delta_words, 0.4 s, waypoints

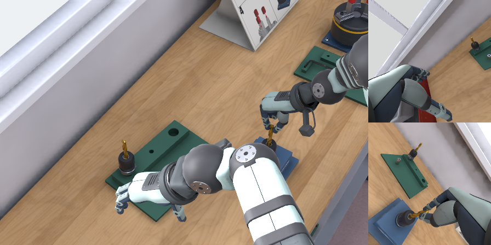R 180 1070 871, -3 100 1, -86 -3 51, 1, tips 13 29 105, 13 46 106, 6 37 53, -9 36 47. L -64 882 545, 0 100 0, 94 0 -35, 81, tips 13 10 103, 18 -89 104, 3 -89 105, -11 -90 102. Base. Camera 1229, -1 77 64, 100 1 0

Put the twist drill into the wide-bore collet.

R left 1 down 4 tipright 1 close 1t501510497i501490496m500500500r500499500 L right 0 tipaway 0 B500500500
